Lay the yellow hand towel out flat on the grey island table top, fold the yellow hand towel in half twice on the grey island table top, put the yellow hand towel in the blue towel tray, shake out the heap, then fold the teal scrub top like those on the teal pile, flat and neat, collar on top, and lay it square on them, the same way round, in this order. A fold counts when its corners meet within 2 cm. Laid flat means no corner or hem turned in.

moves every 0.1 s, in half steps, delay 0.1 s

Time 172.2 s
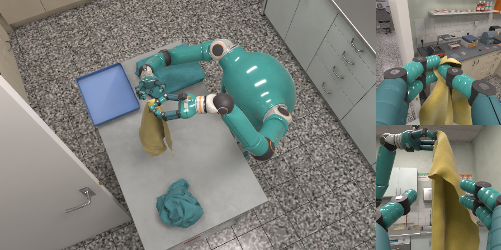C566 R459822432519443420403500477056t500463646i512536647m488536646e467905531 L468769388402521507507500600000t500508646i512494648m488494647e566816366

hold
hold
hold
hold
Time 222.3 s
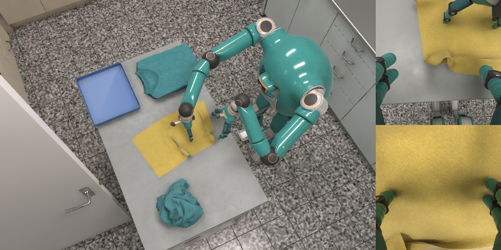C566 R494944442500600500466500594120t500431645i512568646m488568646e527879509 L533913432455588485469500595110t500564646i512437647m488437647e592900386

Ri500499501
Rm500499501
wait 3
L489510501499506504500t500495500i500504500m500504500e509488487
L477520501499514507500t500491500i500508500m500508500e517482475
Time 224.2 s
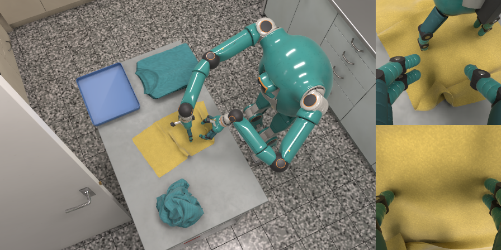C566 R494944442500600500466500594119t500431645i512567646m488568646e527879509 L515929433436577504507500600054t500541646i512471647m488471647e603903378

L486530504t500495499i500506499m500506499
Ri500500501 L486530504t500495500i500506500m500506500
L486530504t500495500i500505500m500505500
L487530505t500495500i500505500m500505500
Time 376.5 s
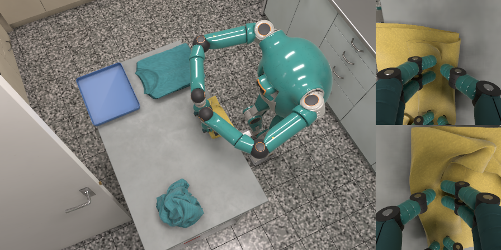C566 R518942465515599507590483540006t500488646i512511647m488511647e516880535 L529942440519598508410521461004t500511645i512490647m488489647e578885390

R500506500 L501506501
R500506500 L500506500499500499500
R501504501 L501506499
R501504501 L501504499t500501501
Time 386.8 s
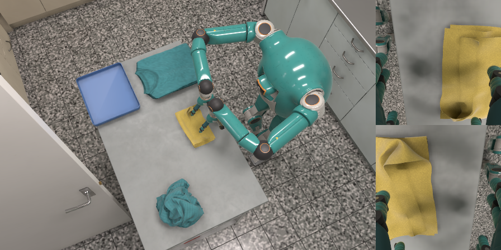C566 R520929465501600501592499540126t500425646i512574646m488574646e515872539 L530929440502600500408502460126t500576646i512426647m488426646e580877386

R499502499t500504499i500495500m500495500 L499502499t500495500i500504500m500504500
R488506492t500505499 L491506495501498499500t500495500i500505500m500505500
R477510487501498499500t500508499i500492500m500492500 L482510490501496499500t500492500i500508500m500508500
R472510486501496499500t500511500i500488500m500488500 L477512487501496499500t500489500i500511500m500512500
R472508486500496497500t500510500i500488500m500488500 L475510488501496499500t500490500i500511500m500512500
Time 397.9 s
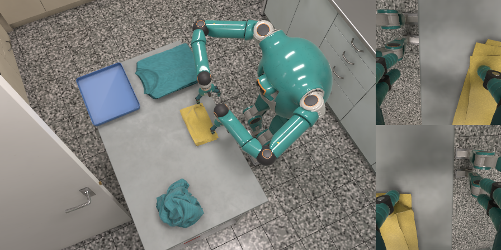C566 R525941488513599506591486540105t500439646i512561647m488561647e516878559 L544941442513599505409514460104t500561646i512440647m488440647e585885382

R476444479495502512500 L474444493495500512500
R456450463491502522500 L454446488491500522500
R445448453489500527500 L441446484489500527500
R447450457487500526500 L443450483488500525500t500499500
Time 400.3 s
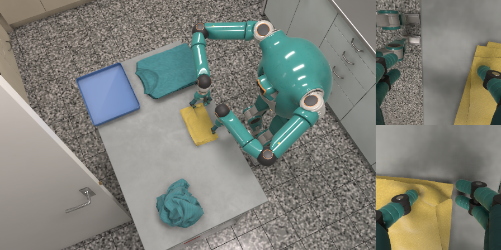C566 R514942479493600497591507540048t500465645i512530646m488530647e516880555 L545941442512599505409513461104t500561646i512440647m488440647e586886381

Rt500500501i500502500m500502500
Rt500497501
hold
hold
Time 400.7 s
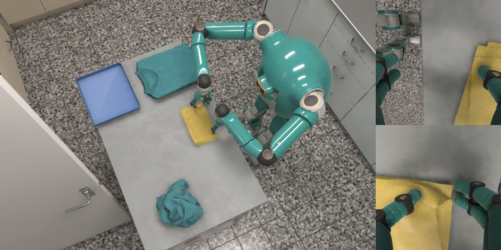C566 R514942479493600497591507540044t500468646i512530646m488530646e516880555 L545941442512599505409513461105t500562646i512440647m488440647e586886381

Rt500503499i500499500m500499500 L499502499
R503500500t500508498i500495499m500494499
Rt500505500i500496500m500496500
R504500501t500504501i500492501m500496501 L500504500
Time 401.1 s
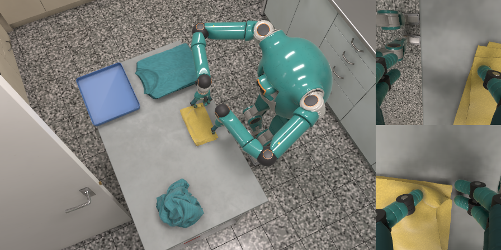C566 R514942479493600496591507540038t500473644i512528646m488527646e516880555 L545941442512599505409513461105t500562646i512440647m488440647e586886381

R504500501t500503501i500497501m500497501
R504500501t500507500i500493500m500492500
Rt500505500m500494500 L500504500
R503500500t500508500i500491500m500491500
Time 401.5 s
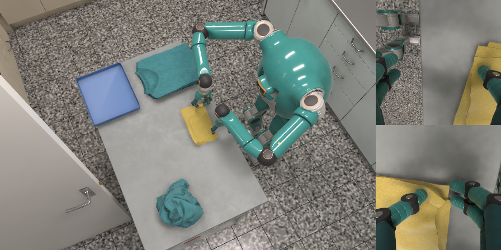C566 R515942479493600497591507540024t500479645i512521647m488521647e516880556 L545941442512599505409513461105t500562646i512440647m488440647e586886381

Rt500505500i500495500m500495500 L499504501
R503500500t500505500i500495500m500495500
Rt500502499i500498499m500498499
Rt500508497i500493498m500493498 L500504500
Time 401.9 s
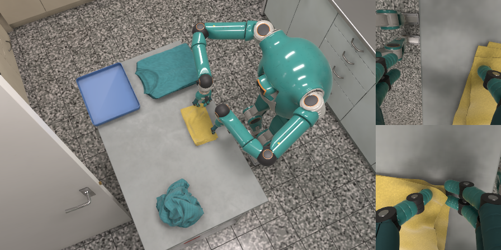C566 R516942479493600497591507540013t500485645i512515646m488515647e516880556 L544941442511599505409513460105t500562646i512440647m488440647e585886381

Rt500515493i500488495m500488495
Rt500517492i500486494m500486494
Ri500489496m500489496
Rt500509496i500492497m500492497
Rt500508497i500493498m500494498
Rt500507497i500494498
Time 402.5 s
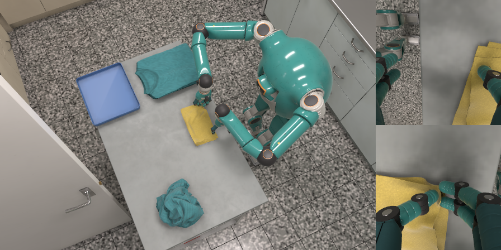C566 R516942479493600497591507540000t500492643i512509645m488509645e516880556 L544941442511599505409512460105t500562646i512440647m488440647e585886381

Rt500506497m500495498
Rt500506498i500494498
Ri500495498m500495499 Lt500500499
hold
R499498501499500504500
R502492504498500509500
R502488507495500512500
R500488508495500512500 Lt500500501
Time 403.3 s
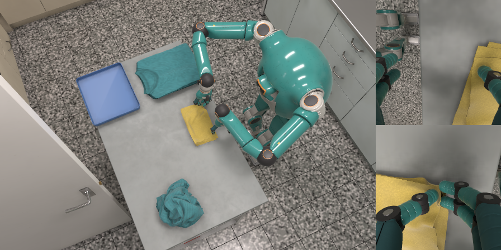C566 R516941480488599494591513540000t500492643i512509645m488509645e516879557 L544941442512599505409513460105t500562645i512440647m488440647e585886381

R500494508495500512500
R502500510496500510500
R501502511498500509500t500506498e502492515
R499502513498500509500
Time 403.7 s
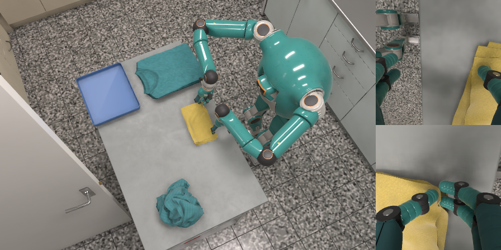C566 R516940482480598492589521539000t500492643i512509645m488509645e517878561 L544941442511599505409513460105t500562645i512440647m488440647e586886381

R501502511496500507500
R502502513496500507500
R502500510497500506500i500495499m500495498
Rt500504498i500497500m500495498
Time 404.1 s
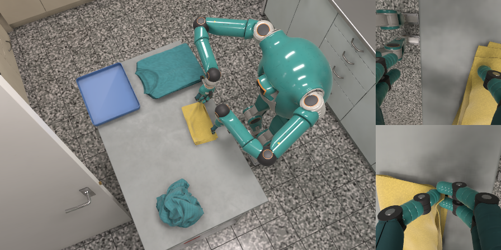C566 R516940484475596489588527539000t500494643i512505644m488507645e517877564 L544941442511599505409513460105t500562645i512440647m488440647e586886381

R499502501
Rt500505498
Ri500498499 Lt500500501
hold
R500500500499500501500
R501502501496500510500
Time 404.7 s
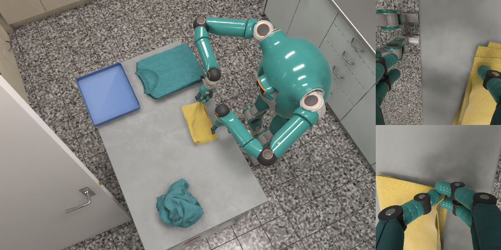C566 R516940484475596489588528539000t500495643i512504644m488507645e517878564 L544941442511599505409512460105t500562646i512440647m488440647e586886381

R503504503495502514500
R506502503t500501500i500501501m500498500 L500504500501500496500
R506500503t500494502i500507502m500504501
R504500504t500487502i500513502m500510501 Lt500500499
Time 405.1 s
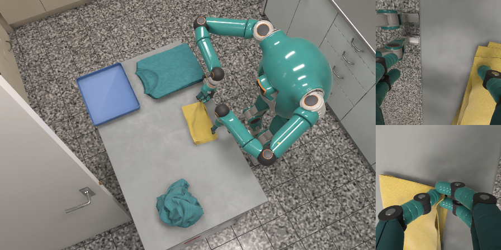C566 R517941485468594487586534537000t500493644i512506645m488508645e518879565 L544941442512599505409513460105t500562646i512440647m488440647e585886381

R506500505t500490502i500509502m500507501
R506498505t500486501i500513501m500513501
R506498503
Rt500494500m500507500
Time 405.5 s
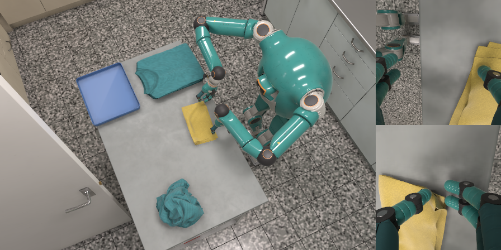C566 R518941486468594487586534537021t500480646i512518646m488518647e518878565 L544941442512599505409513460105t500562645i512440647m488440647e585886381

hold
hold
hold
R507492504t500495500i500505500m500505500 L503492500
R515484508t500496500m500504500 L503480500t500500501
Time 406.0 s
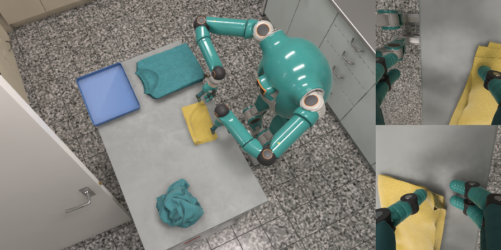C566 R519940486469594487586534537030t500476645i512523647m488523646e518878566 L544941442512599505409513460105t500562645i512440647m488440647e585886381

R516480509499500501500t500490500i500510500m500509500 L500472500
R515480508500500500500t500497500i500504500m500504500 L497472500499500501500
R501472496504500493500t500490500i500510500m500510500 L489470498496500510500
R486464482505500486500t500497500i500503500m500504500 L477468495492500517500
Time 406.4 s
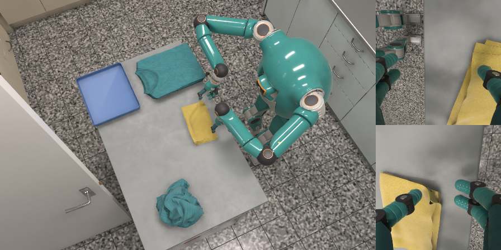C566 R522937487468594486586535537044t500469646i512530647m488530647e518876567 L544936442512599505409513460105t500562646i512440647m488440647e585883381

R480460477508498483500t500489500i500511500m500511500 L469466493491500522500
R479462478508498483500t500497500i500503500m500503500 L469466493491500522500
R479460478508500483500t500489500i500511500m500510500 L467464492490500523500
R483464480506500484500t500485500i500515500m500515500e494476473 L470466492490500520500
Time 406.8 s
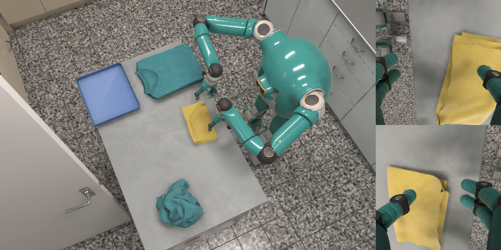C566 R518928483481598492589521540061t500461646i512538647m488538647e516871561 L537928440496600498408495460105t500562646i512440647m488440647e584877381

R491478486504500490500 L483478495494500513500
R496492496
hold
hold
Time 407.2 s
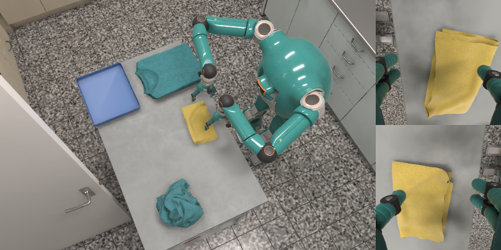C566 R516923481487599494591514540089t500446646i512552647m488552647e516868558 L534924439488599494409486461105t500562646i512440647m488440647e584875381

R509514502502500491500
R517528505507500480500
R520534505510500477500
R519532506510500477500
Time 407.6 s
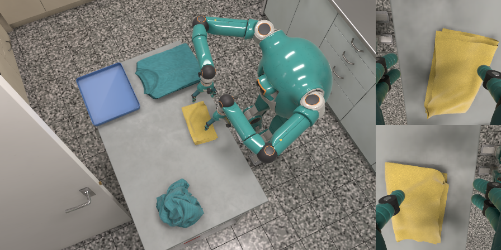C566 R519927481496600498591504540090t500446646i512553647m488553647e516871557 L534924439488599494409486461105t500562646i512440647m488440647e584875381

R520532505510500477500
R519532503509500478500
R513534504506500487500
R506534505
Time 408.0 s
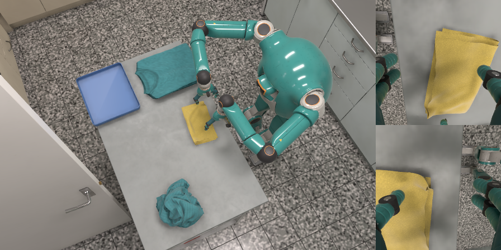C566 R523934483512599505591487540090t500446646i512553647m488553647e515876554 L534924439488599494409486461105t500562646i512440647m488440647e584875381

R504532504
R504528504
R507518507
R513508509 L499500499
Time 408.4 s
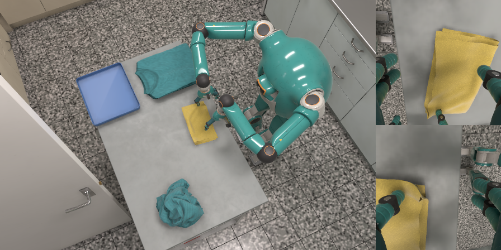C566 R524940484513599505591486540090t500446646i512553647m488553647e516879555 L534924439488599494409486461105t500562646i512440647m488440647e584875381

R515502511
R513500512
R513502512
R513502512
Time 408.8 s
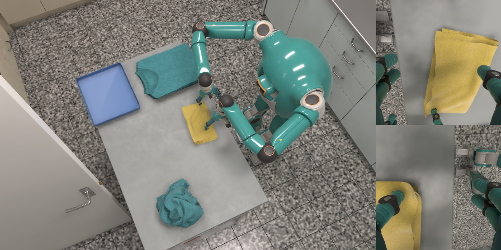C566 R527941486512599505591487540090t500446646i512553647m488553647e516879557 L534924439488599494409487461105t500562646i512440647m488440647e584875381

hold
R503500503
hold
hold
hold
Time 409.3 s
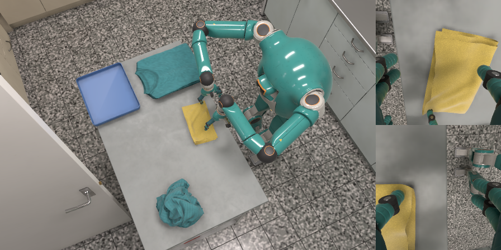C566 R528941487512599505591486540090t500446646i512553647m488553647e516879559 L534924439488599494409487461105t500562646i512440647m488440647e584875381

R500502500
R500504500
R500506500
R501506501
R501506501
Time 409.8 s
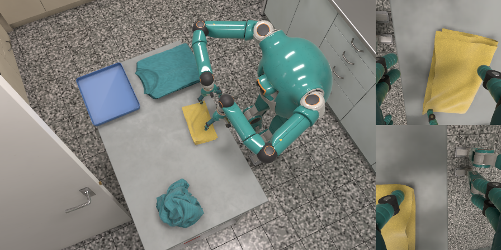C566 R529942487512599505591487540090t500445646i512553647m488553647e516879559 L534924439488599494409486461105t500562646i512440647m488440647e584875381

hold
Rt500501500
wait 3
R500498500
R501498501
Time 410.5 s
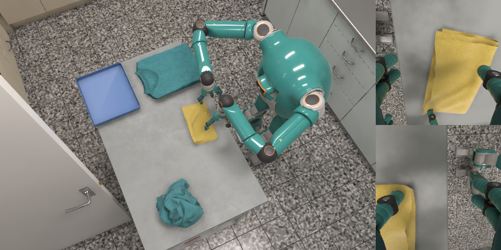C566 R528942487512599505591487540090t500445645i512553647m488553647e516879559 L534924439488599494409487461105t500562646i512440647m488440647e584875381

R507500504t500502500
R513500509
R513500509
R512500508
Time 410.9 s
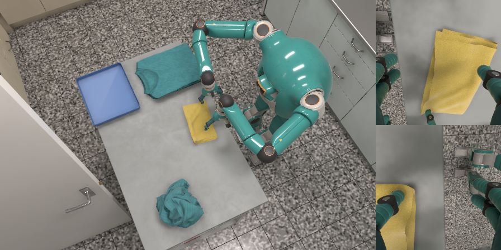C566 R530941488512599505591487540089t500446645i512553647m488553647e517879560 L534924439488599494409487461105t500562646i512440647m488440647e584875381

R506504505
R501508501t500500501
R500508500
hold
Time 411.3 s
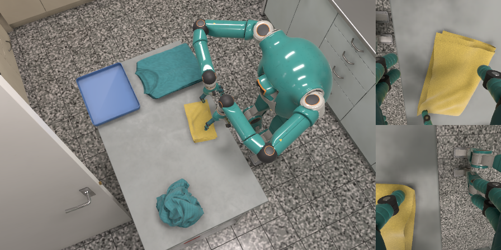C566 R531942489512599505591487540089t500447645i512553647m488553647e517879561 L534924439488599494409486461105t500562646i512440647m488440647e584875381

hold
Rt500499500
hold
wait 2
R500482500t500498500
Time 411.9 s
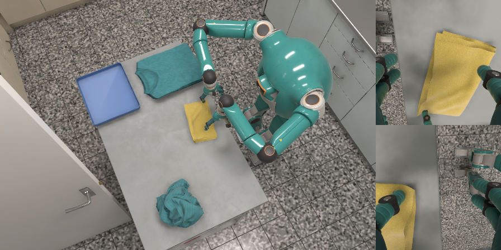C566 R531942489511599505591488540089t500447646i512553647m488553647e517880561 L534924439488599494409487461105t500562646i512440647m488440647e584875381

R496458496501500499500
R472448477496500510500t500499500
R448450459493500520500
R440452451490500523500
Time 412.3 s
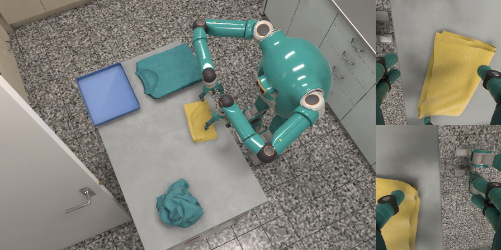C566 R527934486506600503591493540090t500445646i512553647m488553647e516874558 L534924439488599494409486461105t500562646i512440647m488440647e584875381

R441456455490500523500
R463472472494500516500
hold
hold
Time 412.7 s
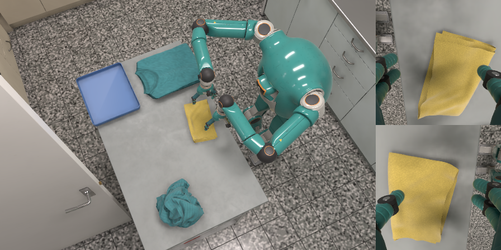C566 R517926478493600497591507540090t500445646i512553647m488553647e515871554 L534924439488599494409486461105t500562646i512440647m488440647e584875381

R499500501
R499502501t500505500i500496500m500496500 L501502501501500499500
R501508501501500499500m500495500 L506508503503500494500
R504514504501500496500t500509500i500492500m500491500 L509514505504500490500
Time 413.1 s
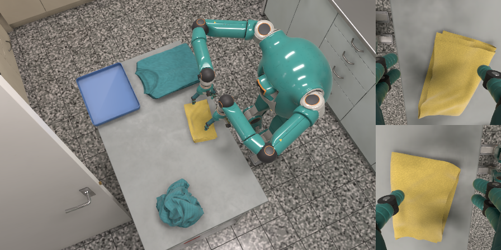C566 R517926478493600497591507540089t500446646i512552647m488552647e515871554 L534924439488599495409487461105t500562646i512440647m488440647e584875381

R505518507503500494500t500510500i500488500m500488500 L512518505506500487500
R502520507503500494500i500488500m500488500 L513520506506500487500
R503518506503500494500t500506500i500488500m500488500 L513520506506500487500
R505518507501500493500t500505500i500488500m500488500 L513520506506500487500
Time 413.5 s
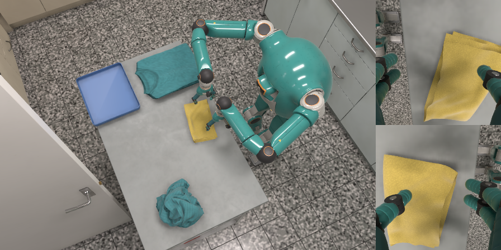C566 R518930479497600499591503540067t500457646i512541647m488540647e515873555 L537928440496600499408496460105t500562646i512440647m488440647e583877382

R505520507501500493500t500508500i500488500m500488500 L512518508506500487500
R505520507503500494500t500512500i500488500m500488500 L512518508505500486500
R504518504503500494500t500512500i500487500m500488500 L513520506505500486500
R504520504503500494500t500512500i500487500m500488500 L512520505506498487500
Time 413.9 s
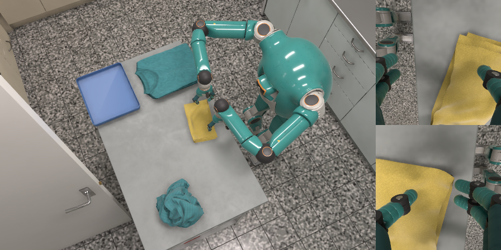C566 R519934481502600501592498540041t500468646i512526647m488525647e516876555 L540932442508600504409509460105t500562646i512440647m488440647e583881383

R503524503t500513500i500488500m500489500 L507524504
R503528500t500513500i500494500m500494500 L500528503
R503530500t500503499i500498499m500498499 L499530501
R501528501t500504498i500494498m500495498 L500526500
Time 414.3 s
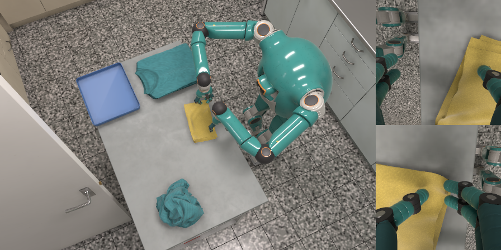C566 R520940481504600501591496540014t500482646i512514647m488514647e516879555 L541938443512599506409514460105t500562646i512440647m488440647e583885384

R501518501t500504500i500498500m500498500 L501516499
Rt500504499i500498499m500498499
R500500500t500507498i500497499m500497499
Rt500510496i500493497m500493497
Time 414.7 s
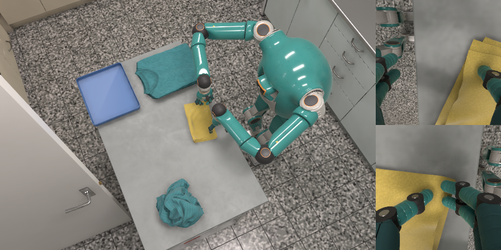C566 R520943482504600501592496540008t500486645i512511646m488511646e516880555 L541941443512599506409514460105t500562646i512440647m488440647e583886383

hold
L500502500
Rt500493504i500506503m500505503 L500500500
Rm500506503
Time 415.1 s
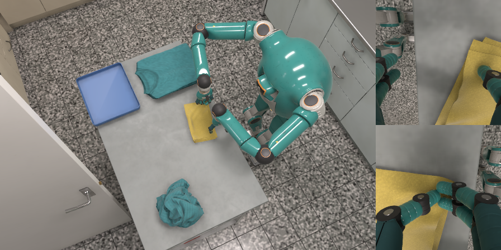C566 R520943482504600501591496540000t500494642i512505644m488506643e516880555 L541941443512599506409514460105t500562646i512440647m488440647e583886383

hold
hold
Ri500501500
hold
R507502501500498500500 L510502504
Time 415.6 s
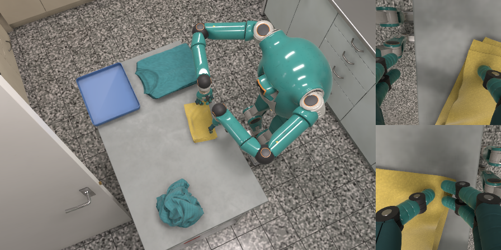C566 R520943482504600501592496540007t500487646i512512647m488511646e516880555 L541941443512599506409514460105t500562646i512440647m488440647e583886383

R516504503500496500500 L522502506
R520504507500494500500 L527504509
R520504507500494500500 L529504510
R522504506500496500500 L529504510t500499500
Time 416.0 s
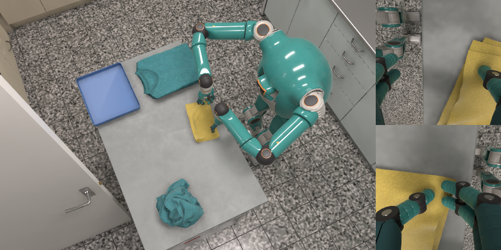C566 R523943482504600501590496543008t500487646i512512646m488511646e516881556 L545941444512599506409513460105t500562646i512440647m488440647e584886382

R522504506500496500500 L529502507t500499500
R520502507501494499500m500501500 L529500507
R520502507501494499500m500501501 L527500509t500498500
R522504506501494499500m500502501 L527500509
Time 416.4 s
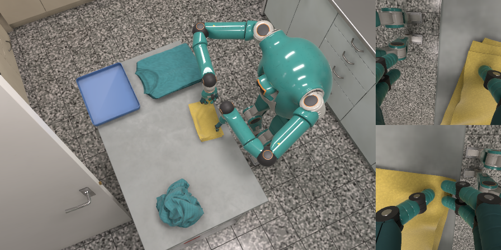C566 R527943484504600502588496546008t500487646i512511646m488511646e516881557 L552941446512599506409513460105t500562646i512440647m488440647e586887381

R522502506500494500500 L527500509
R523502507500494500500 L527500509
R522502509 L527500509
R520502507501496499500 L527500509
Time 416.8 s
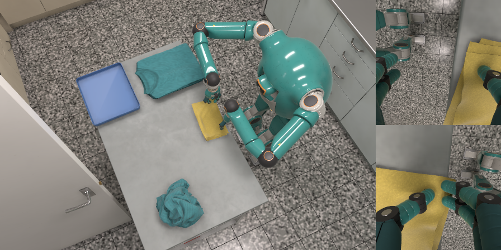C566 R532943485503600501586497550008t500487646i512511646m488512647e516881558 L558941448512599506409513460104t500561646i512440647m488440647e587888380

R519502506501494499500t500500499 L527500509
R516502503 L519500506
hold
Rm500500499
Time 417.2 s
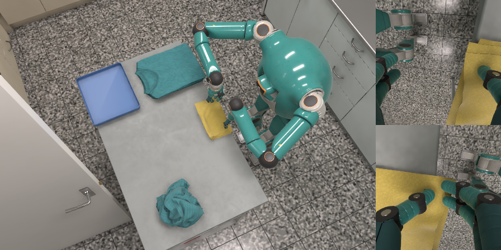C566 R535943486504600502585496552008t500487645i512512646m488513647e516881558 L562941450512599506409513460104t500561646i512440647m488440647e588888379

Rt500500501m500499500 L500500500
Lt500499500
R500502500496500510500
R501504501490500523500
R503506503487500529500
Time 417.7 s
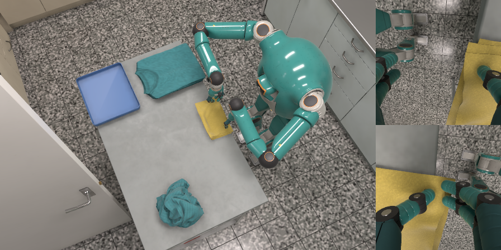C566 R535943486498600500585501552007t500488645i512512646m488512647e516881559 L562941450512599506409514460104t500561646i512440647m488440647e588888379

R506506503487500529500 Lt500500499
R504508501487500529500
R501508501487500529500 Lt500501500
R501508501489500527500t500498501
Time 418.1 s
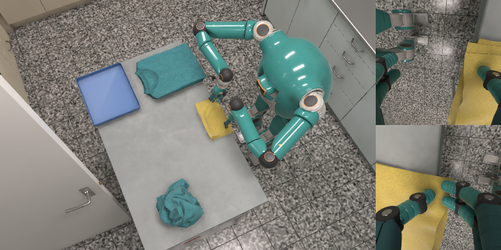C566 R536944486479597491583522551006t500488645i512511646m488512647e517883559 L562941450512599506409514460104t500561645i512440647m488440647e588888379

R500506500489500527500i500501501
R500506500492500517500
R500504500496500507500
Rt500498501i500501500m500501499
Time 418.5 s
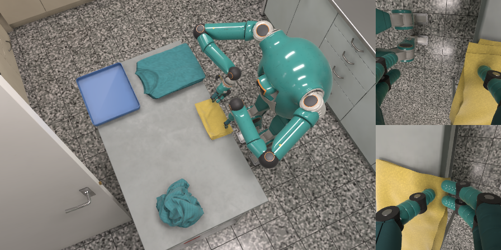C566 R536945486462591483577541549007t500488645i512512647m488512647e517886559 L562941450512599506409514460105t500562645i512440647m488440647e588888379

hold
hold
Rm500501500
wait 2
R499482499m500501501 L500480500495500512500
